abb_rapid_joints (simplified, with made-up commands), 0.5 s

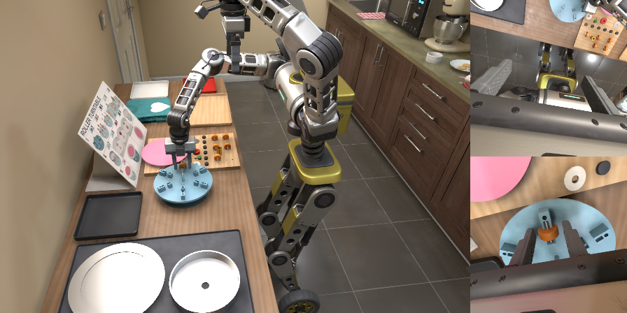R joints 101 2 -121 72 -69 65 -27, 486 8 71, 0 0 -100, -100 1 0, 43. L joints 167 24 -122 76 -27 115 -134, 306 152 548, 0 0 -100, 0 -100 0, 110. Torso joints 445. Base. Camera 419 1091 921, -10 -79 -60, -99 13 0
T_ROB_R: MoveAbsJ [100.6,2.4,-120.7,72.1,-69.0,65.4,-27.2], v10, fine, tool0;
T_ROB_R: g_MoveTo 42.9;
T_ROB_L: MoveAbsJ [166.7,24.0,-121.9,75.6,-26.5,115.3,-133.9], v10, fine, tool0;
T_ROB_L: g_MoveTo 110.0;
Set_torso [444.5];
Set_base [0.0,0.0,0.0];

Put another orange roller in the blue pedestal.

T_ROB_R: MoveAbsJ [104.2,3.0,-120.7,74.0,-66.5,66.4,-27.3], v30, fine, tool0;
T_ROB_R: g_MoveTo 37.8;
T_ROB_L: MoveAbsJ [166.7,23.8,-121.9,75.2,-26.5,115.6,-133.9], v10, fine, tool0;
Set_torso [443.3];
Set_base [-0.1,0.0,0.0];
